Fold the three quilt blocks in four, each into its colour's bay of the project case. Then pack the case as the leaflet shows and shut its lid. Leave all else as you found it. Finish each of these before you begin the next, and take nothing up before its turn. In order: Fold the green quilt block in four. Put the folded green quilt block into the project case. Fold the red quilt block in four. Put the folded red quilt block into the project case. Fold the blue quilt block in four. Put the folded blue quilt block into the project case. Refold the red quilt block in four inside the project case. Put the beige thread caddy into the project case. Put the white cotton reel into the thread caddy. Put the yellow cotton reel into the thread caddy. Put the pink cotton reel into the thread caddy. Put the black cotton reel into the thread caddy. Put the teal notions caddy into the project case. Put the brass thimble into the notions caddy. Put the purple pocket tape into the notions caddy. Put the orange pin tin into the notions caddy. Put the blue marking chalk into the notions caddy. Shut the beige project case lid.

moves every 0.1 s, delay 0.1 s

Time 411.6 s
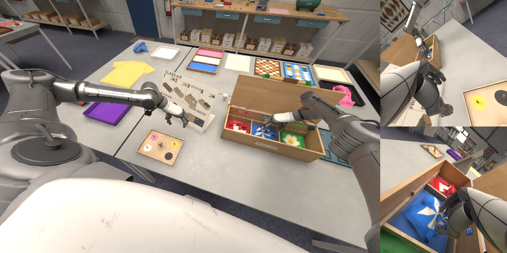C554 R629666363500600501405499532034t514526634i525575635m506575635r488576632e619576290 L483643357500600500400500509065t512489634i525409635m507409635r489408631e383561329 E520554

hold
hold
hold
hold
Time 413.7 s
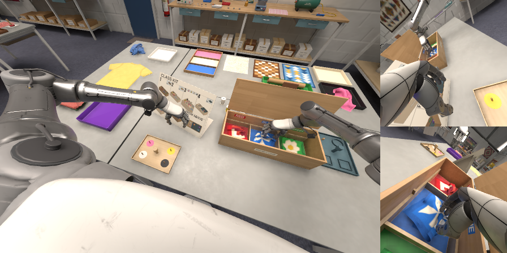C554 R625667353500600500405500532034t514526634i525575635m506575635r488576632e635578271 L483643357500600500400500509065t512489634i525409635m507409635r489408631e383561329 E520554

hold
hold
hold
hold
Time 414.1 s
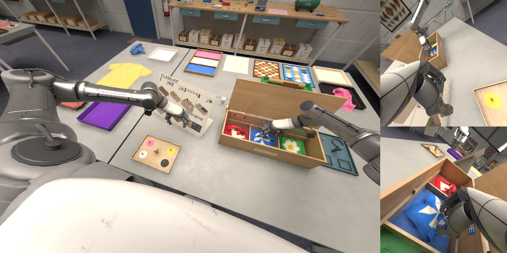C554 R625667353500600500405500531034t514526634i525575635m506575635r488576632e634578272 L483643357500600500400500509065t512489634i525409635m507409635r489408631e383561329 E520554

hold
R500503499
R500507500
R501511501
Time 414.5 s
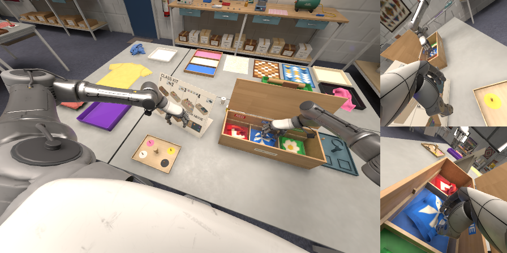C554 R625668353500600500405500531034t514526634i525575635m506575635r488576632e634579272 L483643357500600500400500509065t512489634i525409635m507409635r489408631e383561329 E520554

R501513502
R500514502
R500513501
R500511500
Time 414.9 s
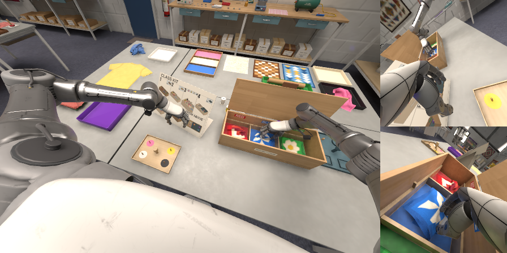C554 R625674354500600500405500531034t514526634i525575635m506575635r488576632e629583276 L483643357500600500400500509065t512489634i525409635m507409635r489408631e383561329 E520554

R500508500
R500504499
hold
Rm500501500
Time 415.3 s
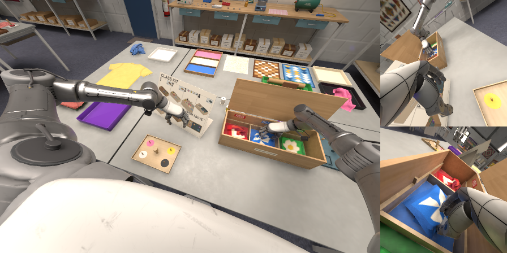C554 R625677355500600500405500531033t514526634i525575635m506575635r488576632e626585279 L483643357500600500400500509065t512489634i525409635m507409635r489408631e383561329 E520554

Ri500501500
R500498499m500502500
R500492498m500502501
R500483498
R499474498m500500501
R498469498m500499500e514481494
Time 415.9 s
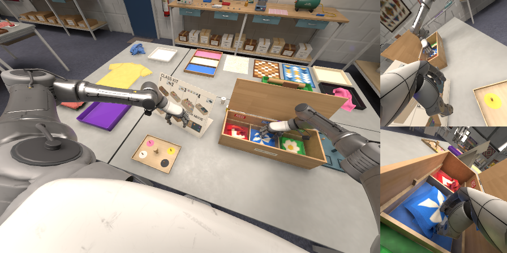C554 R625674355500600500405500531035t514525634i525576635m506577636r488576632e628583276 L483643357500600500400500509065t512489634i525409635m507409635r489408631e383561329 E520554

R497467497e514479493
R495467496e514481492
R493467495e513483491
R492469494e511483491
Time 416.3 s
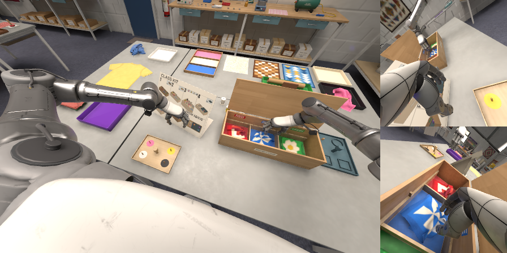C554 R624661354501600501405501531035t514525634i525576635m506576636r488576632e636575271 L483643357500600500400500509065t512489634i525409635m507409635r489408631e383561329 E520554

R493474493e509485493
R494481494
R496489496
hold
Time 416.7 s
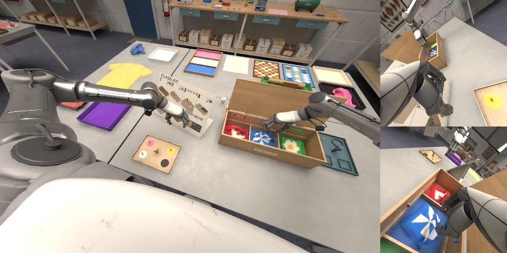C554 R621650352501600501405501531035t514525634i525576635m506576636r488576632e641567267 L483643357500600500400500509065t512489634i525409635m507409635r489408631e383561329 E520554

hold
hold
hold
hold
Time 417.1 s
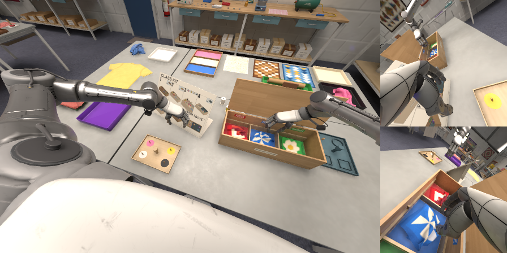C554 R621649352500600500405500531035t514525634i525576635m506576636r488576632e642567266 L483643357500600500400500509065t512489634i525409635m507409635r489408631e383561329 E520554

R500502496500500502500
R500506493501500503500
R501510491502500504500
R502511490502500505500
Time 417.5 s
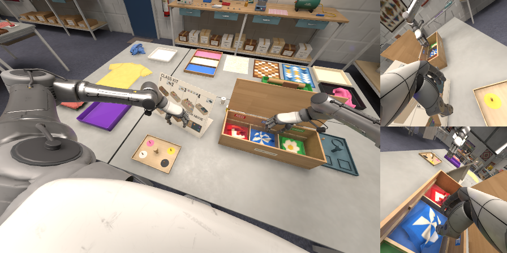C554 R621651350497600501405497531035t514525634i525576635m506576636r488576632e642568265 L483643357500600500400500509065t512489634i525409635m507409635r489408631e383561329 E520554

R501512489502501506500
R501513490502500506500
R501514491502500506500
R501514493502500505500
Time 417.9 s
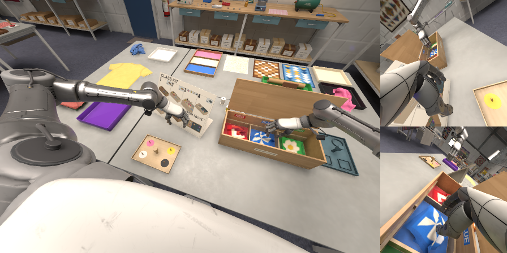C554 R621657347489599504406488531035t514525634i525576635m506576636r488576632e642574262 L483643357500600500400500509065t512489634i525409635m507409635r489408631e383561329 E520554

R500514494502500505500
R500514495502500505500
R500514496501500504500
R499515497
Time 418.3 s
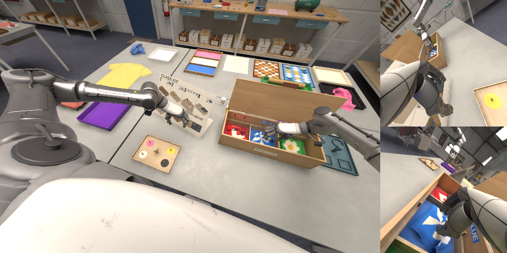C554 R621663345481598507407480531035t514525634i525576635m506576636r488576632e640580261 L483643357500600500400500509065t512489634i525409635m507409635r489408631e383561329 E520554

R499515498e491508509
R499515498e491507510
R500514499
R500513500
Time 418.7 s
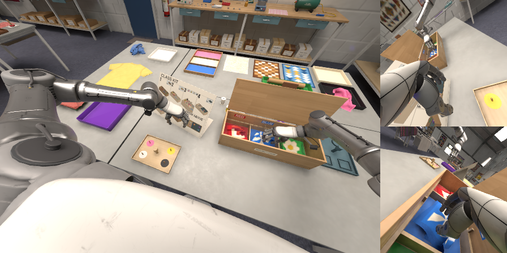C554 R621670344480598507407479531035t514525634i525576635m506576636r488576632e637584263 L483643357500600500400500509065t512489634i525409635m507409635r489408631e383561329 E520554

R502510504
R503507508
R505504511
R506501513
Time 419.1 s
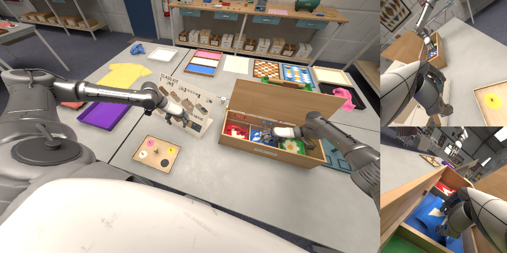C554 R622675347480598507407479531035t514525634i525576635m506576636r488576632e632588268 L483643357500600500400500509065t512489634i525409635m507409635r489408631e383561329 E520554

R508498516501500499500
R507497515e457500545
R501499506e465504532
R496501497498500500500e482506512
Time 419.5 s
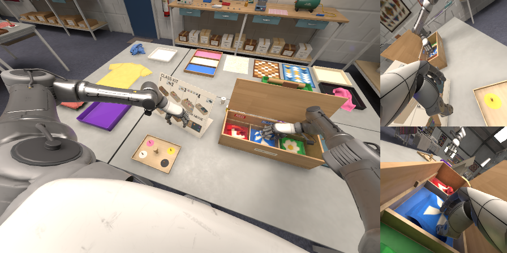C554 R626675354480598508407478531035t514525634i525576635m506576636r488576632e620588282 L483643357500600500400500509065t512489634i525409635m507409635r489408631e383561329 E520554

Re494504502
hold
hold
hold
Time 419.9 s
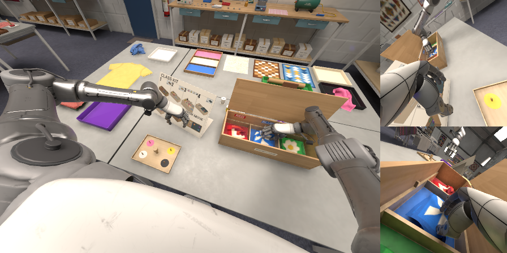C554 R626675354480598507407479531035t514525634i525576635m506576636r488576632e615590285 L483643357500600500400500509065t512489634i525409635m507409635r489408631e383561329 E520554

hold
hold
Re505505491
R499497497e512511483 L500498498
R499497496e516515480 Le501504502
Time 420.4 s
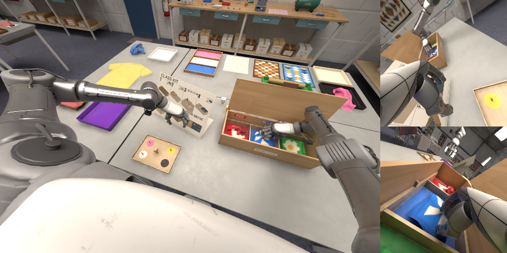C554 R625675354480598506407479531035t514525634i525576635m506576636r488576632e617591284 L483643357500600500400500509065t512489634i525409635m507409635r489408631e383561328 E520554

Re514517482 L501498499e501506502
Re512517485 Le500508502
Re511516489 L500499499e500508501
Re509515491 Le500508501
